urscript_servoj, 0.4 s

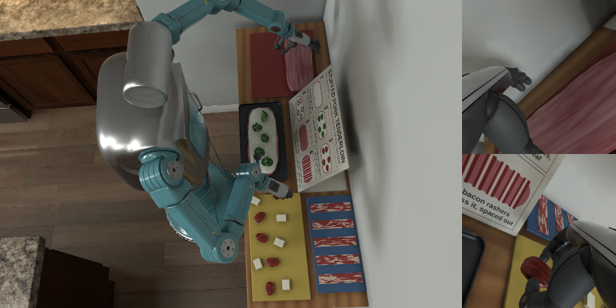R joints 31 44 -70 117 5 -90 97, 381 -216 912, 0 0 -100, 88 -47 0, 16, tips 17 25 107, 18 67 107, 6 45 63. L joints 78 48 -116 59 93 -17 12, 578 408 931, 0 0 -100, -99 10 0, 96, tips 15 32 111, 21 -125 112, 4 -125 113. Torso joints 452. Base. Camera 288 -636 2367, -4 39 -92, 99 -11 -9
servoj([0.5491, 0.7598, -1.2300, 2.0403, 0.0822, -1.5663, 1.6891]) # right
rq_move(213) # right
set_thumb([0.017, 0.025, 0.107]) # right
set_index([0.018, 0.067, 0.107]) # right
set_middle([0.006, 0.045, 0.063]) # right
servoj([1.3670, 0.8309, -2.0319, 1.0344, 1.6190, -0.2991, 0.2093]) # left
rq_move(0) # left
set_thumb([0.015, 0.032, 0.111]) # left
set_index([0.021, -0.125, 0.112]) # left
set_middle([0.004, -0.125, 0.113]) # left
set_torso([0.452])
set_base([0.000, 0.000, 0.0000])

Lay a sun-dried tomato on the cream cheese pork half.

servoj([0.6340, 0.5230, -1.3126, 2.0099, 0.0588, -1.6905, 1.6105]) # right
rq_move(253) # right
set_thumb([0.018, 0.029, 0.105]) # right
set_index([0.018, 0.062, 0.105]) # right
servoj([1.3696, 0.8329, -2.0330, 1.0377, 1.6168, -0.2995, 0.2120]) # left
set_thumb([0.014, 0.032, 0.110]) # left
set_base([0.000, 0.000, -0.0001])
